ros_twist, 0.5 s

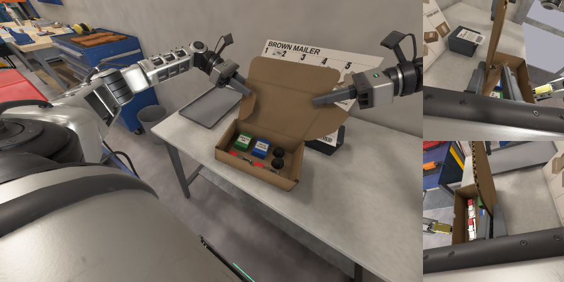R 559 10 1070, -13 81 -57, 99 11 -6, 3. L 526 203 1056, 8 -94 -34, -99 -10 6, 28. Base. Head 36 48. Camera 104 46 1285, 54 39 -74, 59 -81 0

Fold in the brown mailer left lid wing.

right_twist: {linear: {x: 0.000, y: 0.000, z: 0.000}, angular: {x: 0.00, y: 0.00, z: 0.00}}
right_gripper: {position: 0.000}
left_twist: {linear: {x: 0.005, y: -0.001, z: 0.000}, angular: {x: 0.00, y: 0.00, z: -0.01}}
left_gripper: {position: 0.016}
cmd_vel: {linear: {x: 0.000, y: 0.000}, angular: {z: 0.000}}
head: {pan: 0.00, tilt: 0.00}
